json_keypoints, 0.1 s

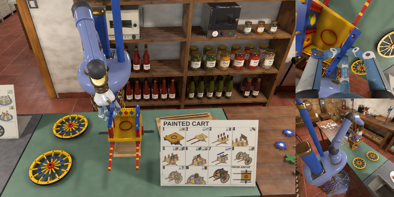R 548 140 237, -1 8 -100, 2 -100 -8, 16, tips 0 -22 147, 12 8 145, -10 7 145. Base. Camera 1360 317 937, -80 1 -60, 2 100 -2
{"arm": {"points": [549.8, 130.8, 356.2, 548.0, 158.0, 238.0, 548.7, 121.9, 235.2], "thumb": [0.0, -21.5, 146.9], "index": [11.9, 7.7, 144.5], "middle": [-10.3, 7.3, 144.7]}, "base": [0.0, 0.0, 0.000]}

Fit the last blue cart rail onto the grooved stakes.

{"arm": {"points": [549.4, 130.2, 354.2, 547.8, 149.8, 235.3, 548.1, 129.0, 233.7], "thumb": [0.0, -10.3, 141.9], "index": [13.7, 2.1, 144.0], "middle": [-10.6, 0.2, 142.9]}, "base": [0.0, -0.1, 0.000]}
